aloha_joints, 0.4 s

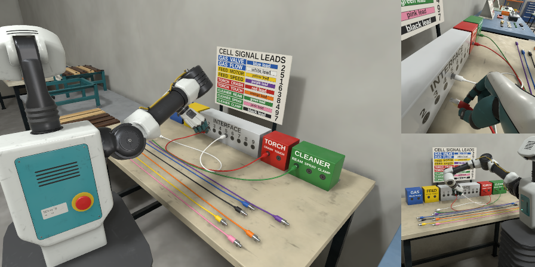R joints -19 117 76 -95 97 -8, 335 -649 71, 8 -49 -87, -99 -17 1, 3, tips 17 34 125, 16 59 125, 6 45 62, -10 43 56, -22 42 51. Torso joints 217. Base. Camera -625 -2 587, 76 -50 -42, -54 -84 1
[-0.339, 2.034, 1.327, -1.664, 1.692, -0.133, 0.03, 0.017, 0.034, 0.125, 0.016, 0.059, 0.125, 0.006, 0.045, 0.062, -0.010, 0.043, 0.056, -0.022, 0.042, 0.051, 0.217, 0.000, 0.000, 0.000]

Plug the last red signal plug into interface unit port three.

[-0.399, 2.036, 1.270, -1.648, 1.635, -0.160, 0.00, 0.018, 0.046, 0.120, 0.018, 0.046, 0.121, 0.006, 0.045, 0.062, -0.011, 0.043, 0.056, -0.022, 0.042, 0.051, 0.217, 0.000, 0.000, 0.000]
